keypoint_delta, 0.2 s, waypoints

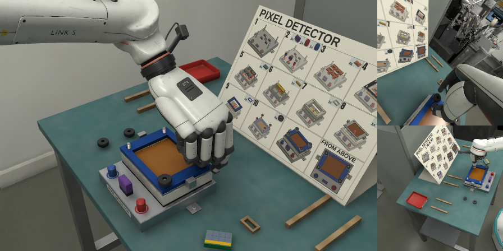R 19 518 599, 0 100 1, 78 0 -62, 22, tips 21 36 176, 21 97 178, 8 62 105, -14 57 94, -30 56 84. Base. Camera 611, -1 59 81, 100 2 0

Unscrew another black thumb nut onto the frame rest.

R501503503513500504484499490t499500500i500499500m500500500r500500500l500500500 B500500500
